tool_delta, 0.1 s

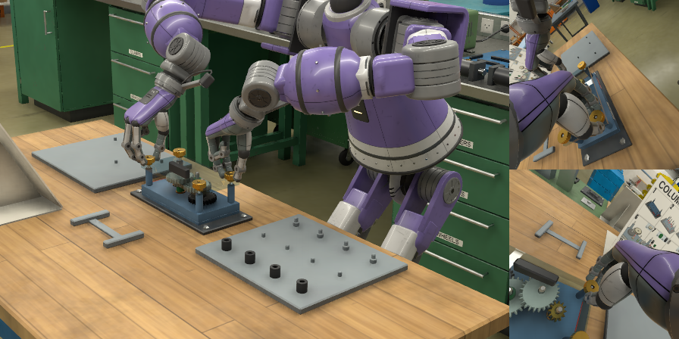R -210 569 1625, 1 100 0, -84 0 -54, 17, tips 14 30 124, 25 62 126, 6 62 125, -10 43 56. L -40 569 1536, 0 100 0, 67 0 -74, 18, tips 16 -30 124, 24 -63 125, 6 -63 125, -10 -42 56. Base. Camera 662, 0 34 94, 100 -1 0

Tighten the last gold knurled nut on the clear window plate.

R501500500500499552485t505519494i498489496m500491496r500499500 L501500500500500552485t501481494i498509497m500507497r500500500 B500500500
